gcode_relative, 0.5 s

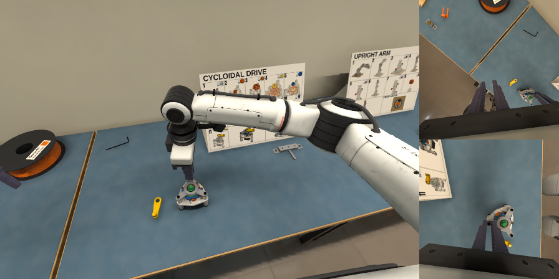R 441 7 98, 0 0 -100, -98 18 0, 13. L 330 311 305, 0 0 -100, 82 -58 0, 21. Base. Head -9 48. Camera 148 -12 573, 66 -10 -74, -15 -99 0

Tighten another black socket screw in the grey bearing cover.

T1 G91 G1 X-0.1 Y0.3 Z-3.8 A0.3 B0.1 C63.0 S13.3
